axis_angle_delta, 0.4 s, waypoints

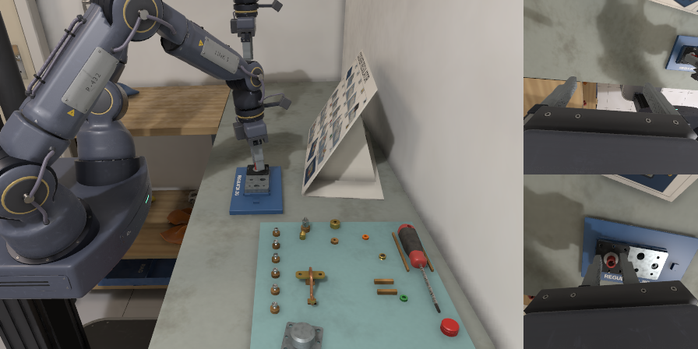R 452 139 904, 10 2 -99, 26 -97 0, 29. L 424 416 1101, 0 0 -100, 0 -100 0, 110. Base. Camera 498 -761 1350, -4 88 -47, 100 2 -4

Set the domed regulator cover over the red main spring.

right position: 0.0 0.0 0.5; rotation: 0.85 -0.51 0.17 0.1; gripper: 2.3
left rotation: 0.71 -0.71 0.02 0.1
base: 0.0 0.1 0.0
